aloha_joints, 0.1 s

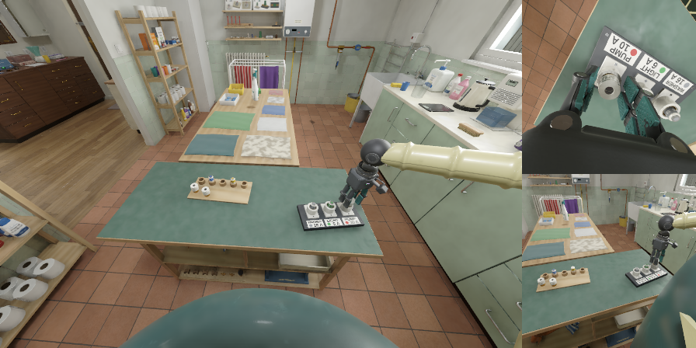R joints 120 64 52 122 -84 -75 -147, 605 -330 90, 0 0 -100, -35 94 0, 45. Torso joints 641. Camera 133 4 645, 73 5 -68, 6 -100 0
[2.100, 1.124, 0.904, 2.136, -1.473, -1.304, -2.570, 0.40, 0.641]

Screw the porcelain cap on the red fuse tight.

[2.099, 1.123, 0.904, 2.136, -1.473, -1.303, -2.571, 0.26, 0.641]
